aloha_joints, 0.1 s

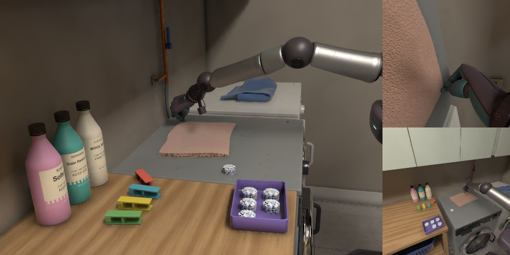R joints -9 77 -36 40 21 23 -31, 851 -101 -9, 13 -58 -81, 96 28 -4, 0, tips 7 53 122, 19 38 120, 6 48 68, -10 43 56, -22 42 51. Torso joints 674. Camera 379 1281 474, 28 -90 -33, -96 -28 -5
[-0.165, 1.339, -0.628, 0.703, 0.363, 0.409, -0.547, 0.00, 0.007, 0.053, 0.122, 0.019, 0.038, 0.120, 0.006, 0.048, 0.068, -0.010, 0.043, 0.056, -0.022, 0.042, 0.051, 0.674]

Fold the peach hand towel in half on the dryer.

[-0.165, 1.324, -0.627, 0.705, 0.361, 0.421, -0.551, 0.00, 0.019, 0.081, 0.107, 0.024, 0.017, 0.106, 0.006, 0.047, 0.066, -0.010, 0.043, 0.056, -0.021, 0.042, 0.051, 0.674]
